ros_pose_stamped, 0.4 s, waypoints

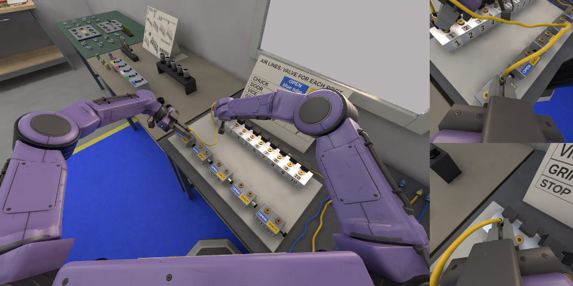R 730 -63 935, 71 -1 -70, -1 -100 0, 11. L 600 112 936, -17 -69 -70, -97 24 0, 11. Base. Camera 124 -2 1488, 60 -2 -80, -3 -100 0
right_pose: {position: {x: 0.7295, y: -0.0628, z: 0.9351}, orientation: {x: 0.923, y: -0.006, z: 0.386, w: 0.001}}
right_gripper: {position: 0.0115}
left_pose: {position: {x: 0.6000, y: 0.1117, z: 0.9360}, orientation: {x: 0.569, y: -0.726, z: 0.238, w: 0.303}}
left_gripper: {position: 0.0115}
base: {forward: 0.0000, left: 0.0000, turn_left: 0.000}

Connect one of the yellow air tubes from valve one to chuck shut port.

right_pose: {position: {x: 0.7284, y: -0.0627, z: 0.9299}, orientation: {x: 0.924, y: -0.006, z: 0.382, w: 0.001}}
right_gripper: {position: 0.0001}
left_pose: {position: {x: 0.5993, y: 0.1117, z: 0.9328}, orientation: {x: 0.569, y: -0.727, z: 0.235, w: 0.304}}
left_gripper: {position: 0.0004}
